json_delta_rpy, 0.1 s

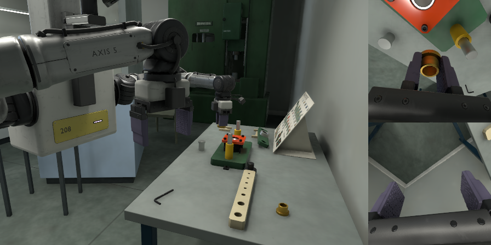R 504 -125 1138, 0 0 -100, 30 96 0, 94. L 356 518 996, -1 0 -100, 69 -72 0, 27. Base. Camera 791 -517 1288, -50 82 -26, 85 52 1

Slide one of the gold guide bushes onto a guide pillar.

{"left": {"position": {"x": 2.3, "y": 24.5, "z": 2.3}, "grip": 0.00}}
